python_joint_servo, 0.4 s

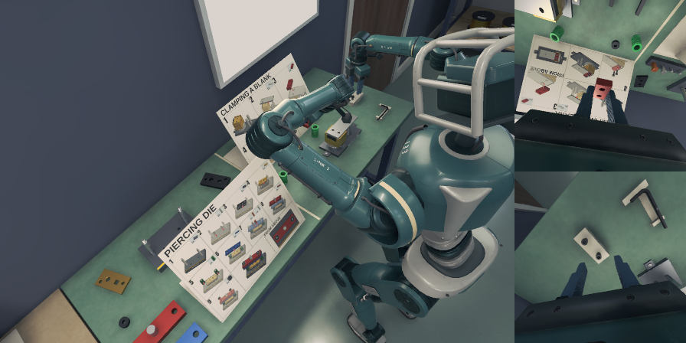R joints 96 31 -107 52 -77 83 -58, 609 -294 908, -2 0 -100, -97 23 2, 50. L joints 130 28 -112 118 -94 80 102, 461 108 1070, 55 16 -82, -27 96 0, 24. Torso joints 357. Base. Camera -170 618 1814, 57 -28 -77, -56 -82 -12
right.servo_j([1.668, 0.542, -1.866, 0.901, -1.346, 1.447, -1.007])
right.gripper.move(0.050)
left.servo_j([2.275, 0.491, -1.949, 2.053, -1.641, 1.393, 1.779])
left.gripper.move(0.024)
torso.move(0.357)
base.move(0.000, 0.000, 0.000)

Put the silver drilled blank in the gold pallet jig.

right.servo_j([1.662, 0.539, -1.867, 0.888, -1.349, 1.441, -1.010])
left.servo_j([2.141, 0.185, -1.963, 1.888, -1.701, 1.351, 1.945])
left.gripper.move(0.002)
